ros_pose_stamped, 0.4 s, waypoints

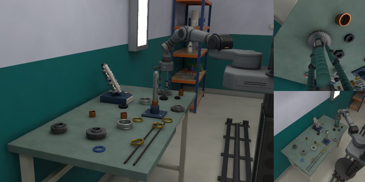R 567 -406 38, 0 0 -100, -100 0 0, 45. Base. Camera 114 1466 516, 33 -91 -25, -94 -34 2
pose: {position: {x: 0.5670, y: -0.4057, z: 0.0384}, orientation: {x: 0.707, y: -0.708, z: 0.000, w: 0.000}}
gripper: {position: 0.0455}
base: {forward: 0.0000, left: 0.0000, turn_left: 0.000}

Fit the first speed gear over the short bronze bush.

pose: {position: {x: 0.5554, y: -0.3096, z: 0.1386}, orientation: {x: 0.707, y: -0.707, z: 0.001, w: 0.001}}
gripper: {position: 0.0367}
